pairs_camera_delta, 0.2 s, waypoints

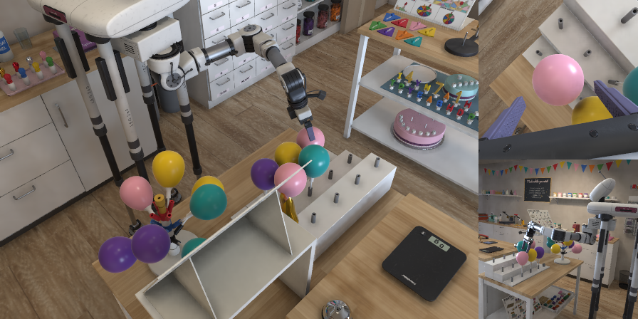R 248 -119 1508, 32 64 70, 22 67 -71, 110. Base. Camera 2004, -5 -71 -70

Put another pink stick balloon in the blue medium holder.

position x=+9 y=+16 z=+18 rotation rx=+0.0 ry=-0.1 rz=+0.0 | base forward=+0 left=+0 turn_left=+0.0
